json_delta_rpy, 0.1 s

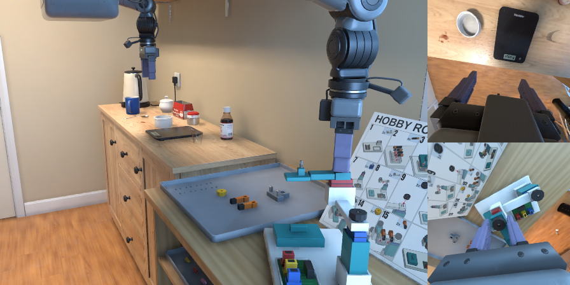R 375 -647 216, 0 0 -100, -69 -72 0, 37. L 319 473 283, 0 0 -100, 0 -100 0, 94. Base. Camera -132 -1178 441, 40 88 -26, 91 -42 0

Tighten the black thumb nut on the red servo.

{"right": {"rotation": {"roll": 0.0, "pitch": 0.0, "yaw": 11.7}}}
